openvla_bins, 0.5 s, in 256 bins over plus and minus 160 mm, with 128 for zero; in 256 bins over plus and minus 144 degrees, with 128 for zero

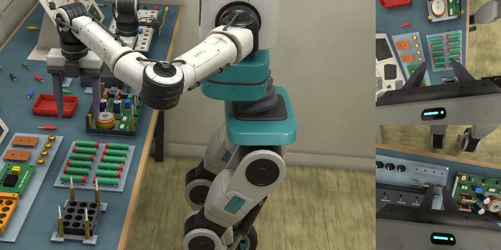R -188 -140 1993, -3 85 53, -7 53 -85, 27. L -277 -32 1589, -4 85 53, 100 7 -4, 80. Base. Camera 984, 4 -85 -53

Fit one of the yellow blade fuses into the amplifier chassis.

127 136 133 128 128 128 0 128 128 128 128 128 128 160 128 128 128
